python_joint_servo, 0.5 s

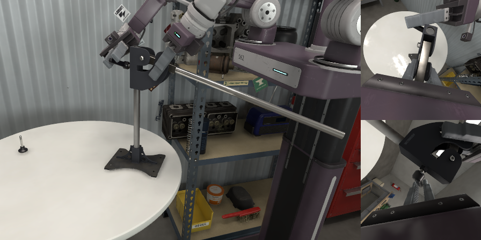R joints 9 69 72 92 80 -100, 598 -13 324, 30 95 -11, -70 29 65, 15. L joints -11 25 121 80 18 -107, 485 22 296, 41 -39 -82, -69 -72 0, 29. Torso joints 905. Camera 665 686 467, -32 -86 -40, -94 32 7
right.servo_j([0.160, 1.203, 1.257, 1.613, 1.396, -1.751])
right.gripper.move(0.015)
left.servo_j([-0.199, 0.435, 2.113, 1.388, 0.313, -1.863])
left.gripper.move(0.029)
torso.move(0.905)

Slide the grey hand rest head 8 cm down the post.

right.servo_j([0.161, 1.280, 1.187, 1.615, 1.409, -1.762])
right.gripper.move(0.012)
left.servo_j([-0.195, 0.495, 2.125, 1.599, 0.313, -2.086])
left.gripper.move(0.018)
